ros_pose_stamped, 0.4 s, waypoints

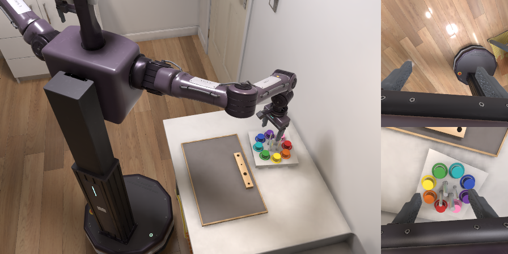R 288 -632 183, 0 0 -100, 59 81 0, 80. L 437 421 343, 0 0 -100, 0 -100 0, 110. Base. Camera -688 -643 1302, 59 23 -77, 38 -92 2
right_pose: {position: {x: 0.2884, y: -0.6323, z: 0.1828}, orientation: {x: -0.311, y: -0.951, z: 0.001, w: 0.002}}
right_gripper: {position: 0.0802}
left_pose: {position: {x: 0.4365, y: 0.4210, z: 0.3426}, orientation: {x: 1.000, y: 0.000, z: -0.001, w: 0.000}}
left_gripper: {position: 0.1100}
base: {forward: 0.0000, left: 0.0000, turn_left: 0.000}

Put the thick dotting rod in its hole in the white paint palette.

finished: true
